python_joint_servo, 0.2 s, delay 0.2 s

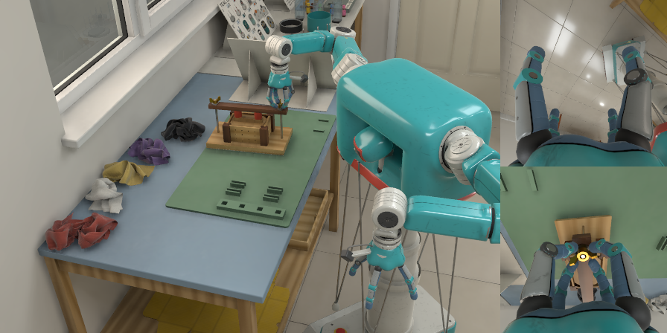R joints -55 66 66 139 95 -103 17, 143 -508 182, 0 0 -100, 100 -2 0, 27, tips 0 -20 123, 20 0 123, 0 20 123, -21 0 124. L joints 65 92 -53 117 -78 91 -17, 384 397 215, 0 0 -100, 51 -86 0, 126, tips 0 73 123, 73 0 123, 0 -73 123, -73 0 123. Torso joints 413. Base. Camera 1036 1161 1224, -34 -75 -57, -89 45 -6
right.servo_j([-0.968, 1.157, 1.155, 2.423, 1.656, -1.792, 0.295])
right.gripper.move(0.027)
right.move_thumb(0.000, -0.020, 0.123)
right.move_index(0.020, 0.000, 0.123)
right.move_middle(0.000, 0.020, 0.123)
right.move_ring(-0.021, 0.000, 0.124)
left.servo_j([1.132, 1.599, -0.926, 2.039, -1.368, 1.592, -0.305])
left.gripper.move(0.126)
left.move_thumb(0.000, 0.073, 0.123)
left.move_index(0.073, 0.000, 0.123)
left.move_middle(0.000, -0.073, 0.123)
left.move_ring(-0.073, 0.000, 0.123)
torso.move(0.413)
base.move(0.000, 0.000, 0.000)

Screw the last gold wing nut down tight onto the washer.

right.servo_j([-1.005, 1.166, 1.176, 2.422, 1.665, -1.768, 1.185])
right.gripper.move(0.026)
right.move_ring(-0.020, 0.000, 0.124)
left.servo_j([1.133, 1.599, -0.923, 2.038, -1.366, 1.596, -0.306])
torso.move(0.412)
